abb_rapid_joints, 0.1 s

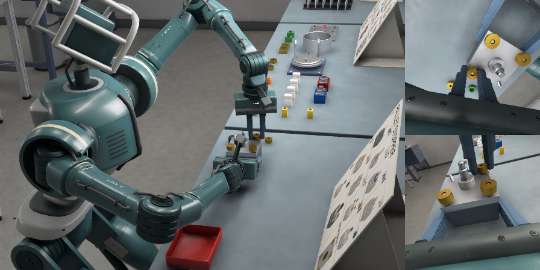R joints 82 25 -101 103 -34 13 -69, 397 143 26, -4 96 -29, 100 4 0, 84. L joints -41 142 44 109 123 -70 157, 426 206 75, 0 0 -100, -95 -31 0, 20. Torso joints 280. Base. Camera 796 -1417 943, -27 84 -46, 96 27 -7
T_ROB_R: MoveAbsJ [82.3,24.8,-100.8,103.2,-34.5,13.0,-68.8], vmax, fine, tool0;
T_ROB_R: g_MoveTo 83.9;
T_ROB_L: MoveAbsJ [-41.3,141.6,43.6,109.0,122.5,-70.2,157.3], vmax, fine, tool0;
T_ROB_L: g_MoveTo 20.3;
Set_torso [280.3];
Set_base [0.0,0.0,0.0];

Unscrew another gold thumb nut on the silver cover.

T_ROB_R: MoveAbsJ [82.2,24.8,-100.8,103.2,-34.5,12.8,-68.8], vmax, fine, tool0;
T_ROB_R: g_MoveTo 73.9;
T_ROB_L: MoveAbsJ [-41.4,141.5,43.6,109.0,122.5,-70.3,156.8], vmax, fine, tool0;
T_ROB_L: g_MoveTo 34.3;
Set_base [0.0,-0.1,0.0];
